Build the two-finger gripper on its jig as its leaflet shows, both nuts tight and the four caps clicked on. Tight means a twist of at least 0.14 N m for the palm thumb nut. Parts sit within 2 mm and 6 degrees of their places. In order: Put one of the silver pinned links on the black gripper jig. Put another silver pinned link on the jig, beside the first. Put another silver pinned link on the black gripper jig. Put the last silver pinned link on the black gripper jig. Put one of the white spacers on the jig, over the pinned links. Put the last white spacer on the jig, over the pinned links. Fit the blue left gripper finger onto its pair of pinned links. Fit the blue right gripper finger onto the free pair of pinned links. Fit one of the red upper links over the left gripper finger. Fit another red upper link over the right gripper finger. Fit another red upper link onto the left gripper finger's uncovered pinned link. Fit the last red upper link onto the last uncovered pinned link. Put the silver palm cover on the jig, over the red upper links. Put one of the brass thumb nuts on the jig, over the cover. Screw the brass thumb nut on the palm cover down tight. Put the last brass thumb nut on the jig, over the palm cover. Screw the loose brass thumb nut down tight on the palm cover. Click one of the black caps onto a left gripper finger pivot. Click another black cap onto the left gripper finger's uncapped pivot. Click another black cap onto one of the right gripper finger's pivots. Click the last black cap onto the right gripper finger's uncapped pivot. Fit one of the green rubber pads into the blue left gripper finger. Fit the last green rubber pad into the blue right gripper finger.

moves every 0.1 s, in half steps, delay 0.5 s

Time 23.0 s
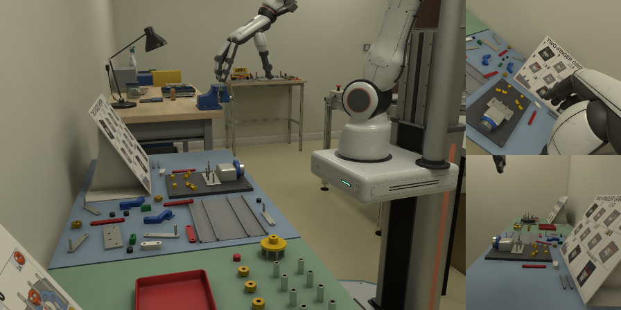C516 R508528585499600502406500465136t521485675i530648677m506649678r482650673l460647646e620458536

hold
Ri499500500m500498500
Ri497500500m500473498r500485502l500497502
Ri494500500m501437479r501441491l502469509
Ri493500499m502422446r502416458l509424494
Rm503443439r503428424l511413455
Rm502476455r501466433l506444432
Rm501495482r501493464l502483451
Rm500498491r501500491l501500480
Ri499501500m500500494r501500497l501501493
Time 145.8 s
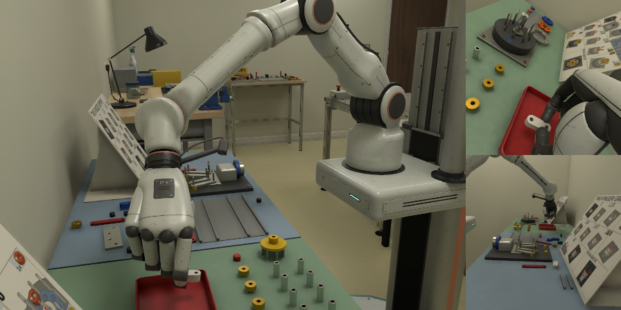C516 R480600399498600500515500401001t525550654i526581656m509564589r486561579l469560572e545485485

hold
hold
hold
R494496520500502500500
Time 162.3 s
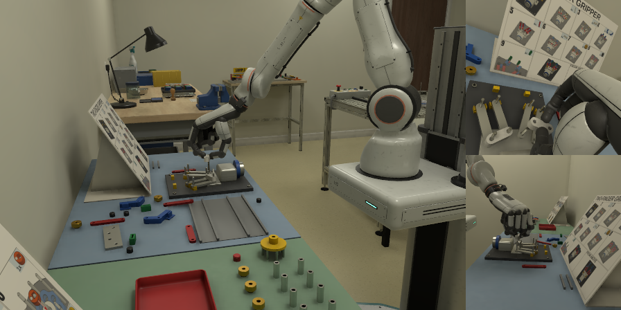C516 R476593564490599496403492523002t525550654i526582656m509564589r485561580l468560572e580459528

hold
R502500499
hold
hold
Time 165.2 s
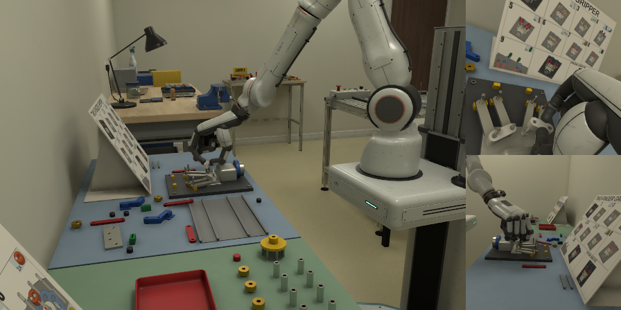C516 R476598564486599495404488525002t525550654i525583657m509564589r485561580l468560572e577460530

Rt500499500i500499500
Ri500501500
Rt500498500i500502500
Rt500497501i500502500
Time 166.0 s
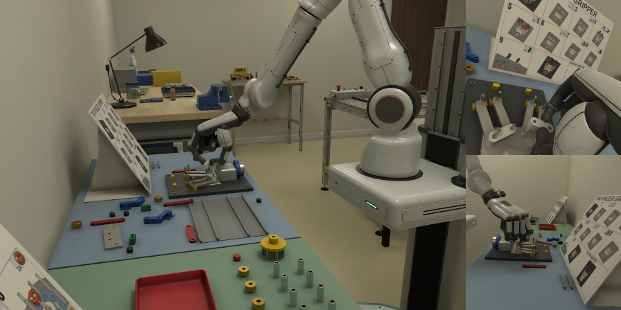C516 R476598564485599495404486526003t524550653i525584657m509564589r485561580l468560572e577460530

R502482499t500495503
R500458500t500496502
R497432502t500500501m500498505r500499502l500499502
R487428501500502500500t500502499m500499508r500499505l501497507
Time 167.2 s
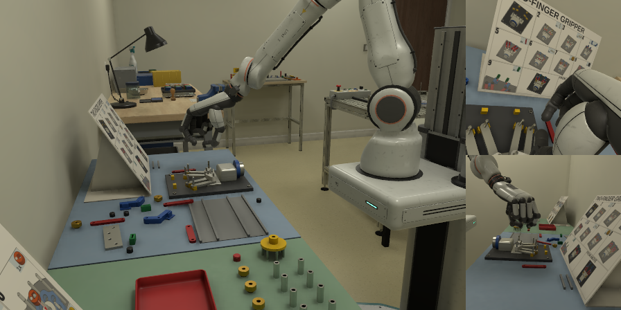C516 R466581564484599496406486530007t524547654i525587657m509563600r486557589l469557580e582458525

R460496497m500499502
R463496495500506500500
R463496495500506500500l501500501
R463496495500506500500
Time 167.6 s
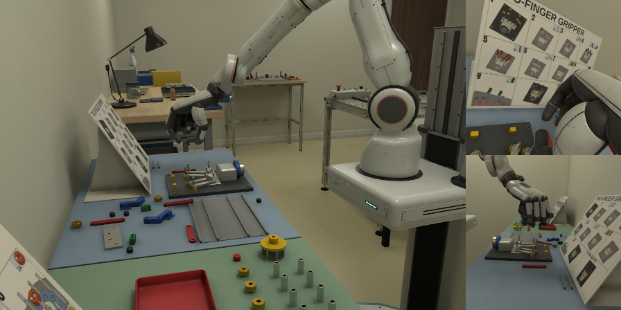C516 R456581564485599496407487534006t524547654i525587656m509562603r486558592l469557582e576460527

R463498495500506500500
R467500493500508500500
R467500485500510500500
R465500487501510502500
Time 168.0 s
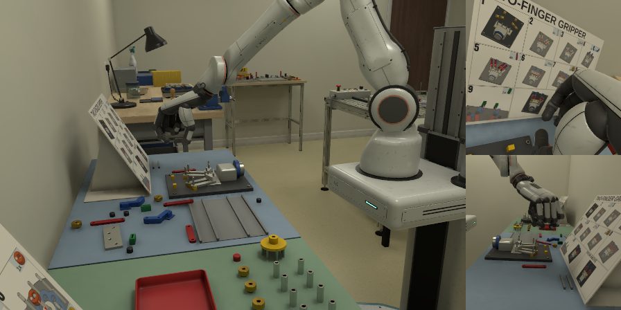C516 R447581564485599497409488538006t524547654i525587656m509562605r486557594l469556584e569463527

R465500487503508501500
R465500487502508499500
R469498477500512500500
R478500457500518500500
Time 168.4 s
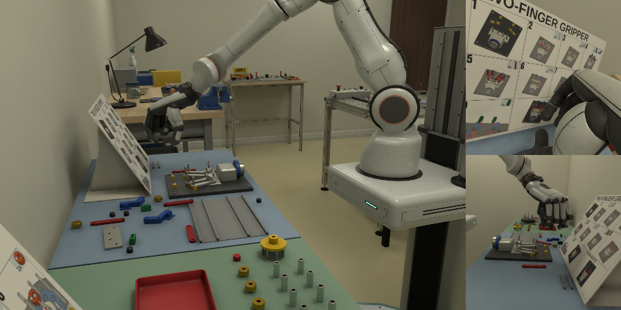C516 R439581563486599497410489543006t524547654i525587656m509561605r486557594l470556585e564466527

R484502441499522498500
R490504428499526498500
R502506411499530498500
R518508398501534497500
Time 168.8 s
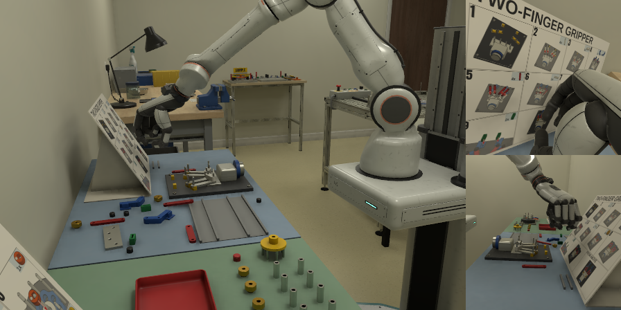C516 R430582559487599498414490550006t524547654i525587656m509561605r486557594l470556585e557470525

R526506396500536496500
R527508397497536495500
R532510397497536495500
R537508398497536495500
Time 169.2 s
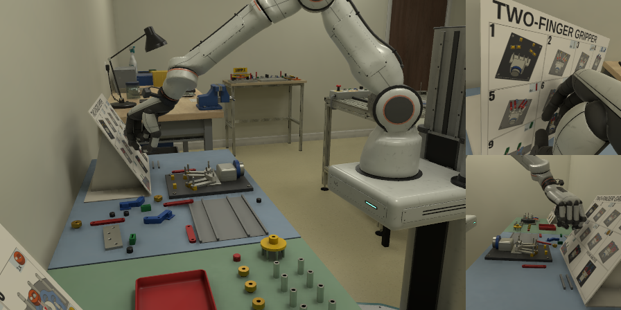C516 R426582548488599499422491563006t524547654i525587656m509561605r486557594l470556585e554471520

R541510398495536496500
R544510401494536494500
R546510404494536494500
R546520409494536494500
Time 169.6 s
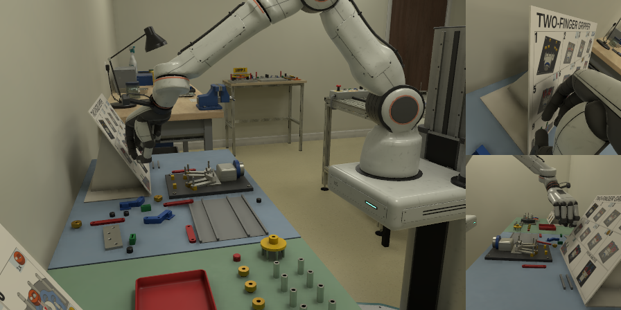C516 R431584526489599501442493581006t524547654i525587656m509561605r486557594l470556585e552472509

R545540422494532494500
R540556439495526496500
R525560468495514496500
R511554488498506497500
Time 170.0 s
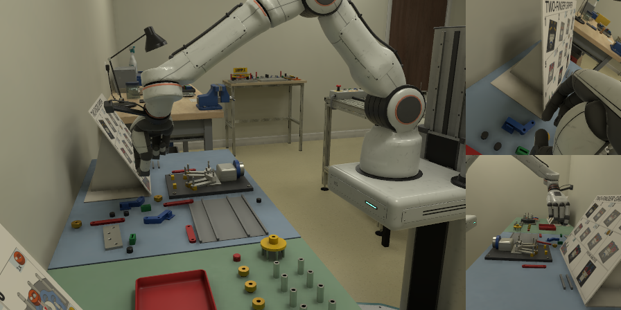C516 R441586502491600501471496595006t524547654i525587656m509561605r486557594l470556585e550476495

R506536501
R504518502
R503504501497498499500
hold
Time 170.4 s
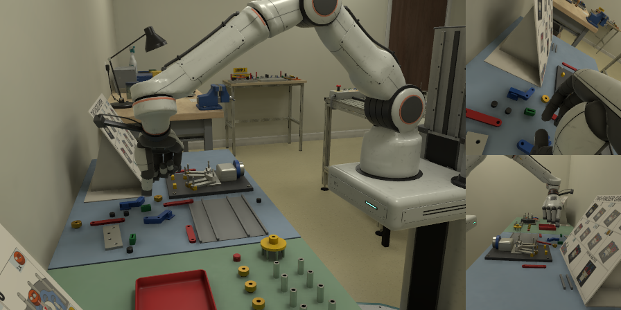C516 R449593487492600501491498600006t524547654i525587656m509561605r486557594l470556585e546482488

hold
hold
hold
hold
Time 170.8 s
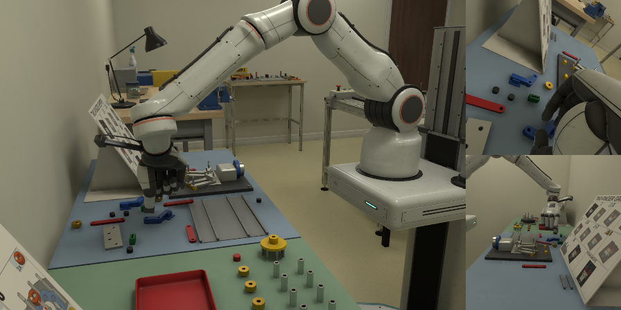C516 R450602485493600501494499600006t524547654i525587656m509561605r486557594l470556585e543485486

R502498503
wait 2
R501498502
hold
Rt500498500i500502500
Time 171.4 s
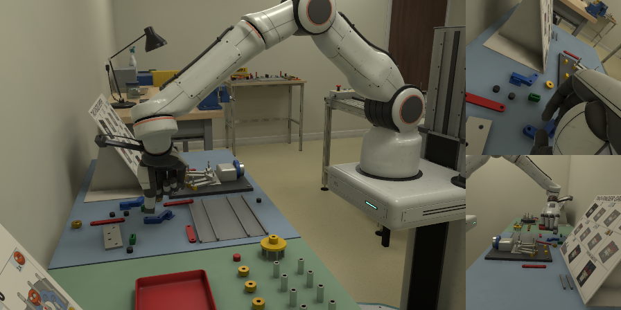C516 R450602485493600500493500600006t524547654i525587656m509561605r486557594l470556585e544485487

R503510501t500497500i499503500
R504524500
R504534500
R504536500
R504530500
R503516501
R502506503
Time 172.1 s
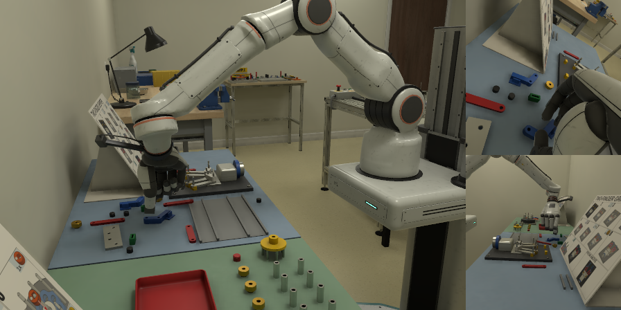C516 R450603485493600500493500600008t524545654i525588656m509561605r486557594l470556585e543485487

hold
hold
hold
Rt500506500i500496500
